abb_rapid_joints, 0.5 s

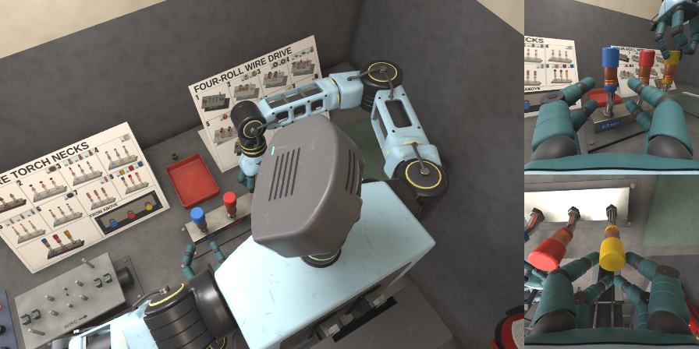R joints 85 31 -91 112 -80 90 -7, 336 -53 194, -26 1 -97, -3 -100 0, 29, tips 19 -21 131, 19 24 131, -19 9 129, -19 -4 129. L joints 30 56 -121 113 -101 -91 -141, 290 151 120, 90 -38 22, -39 -92 0, 42, tips 19 29 131, 19 -30 132, -19 -29 131, -19 29 131. Torso joints 775. Base. Camera -88 165 1079, 45 -23 -86, -49 -87 -2
T_ROB_R: MoveAbsJ [85.1,30.7,-90.8,112.3,-80.3,90.3,-6.6], vmax, fine, tool0;
T_ROB_R: g_MoveTo 29.0;
T_ROB_R: Set_thumb [19.0,-21.2,130.5];
T_ROB_R: Set_index [18.6,23.9,130.9];
T_ROB_R: Set_middle [-18.6,9.1,129.5];
T_ROB_R: Set_ring [-18.6,-4.0,129.1];
T_ROB_L: MoveAbsJ [29.6,56.1,-120.8,112.8,-101.4,-91.1,-141.1], vmax, fine, tool0;
T_ROB_L: g_MoveTo 42.2;
T_ROB_L: Set_thumb [18.6,28.8,131.1];
T_ROB_L: Set_index [18.6,-29.6,131.5];
T_ROB_L: Set_middle [-18.6,-28.6,131.4];
T_ROB_L: Set_ring [-18.6,28.9,131.1];
Set_torso [775.0];
Set_base [0.0,0.0,0.0];

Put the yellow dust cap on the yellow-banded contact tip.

T_ROB_R: MoveAbsJ [84.5,30.6,-91.3,112.1,-81.2,89.7,-6.7], vmax, fine, tool0;
T_ROB_R: g_MoveTo 14.1;
T_ROB_R: Set_thumb [19.0,-16.8,129.5];
T_ROB_R: Set_index [17.6,16.1,129.0];
T_ROB_R: Set_middle [-18.6,6.0,128.3];
T_ROB_R: Set_ring [-18.6,-1.3,127.9];
T_ROB_L: g_MoveTo 41.9;
T_ROB_L: Set_index [18.6,-29.2,131.5];
T_ROB_L: Set_middle [-18.6,-28.4,131.1];
T_ROB_L: Set_ring [-18.6,29.2,131.1];
Set_base [-0.1,0.0,0.0];
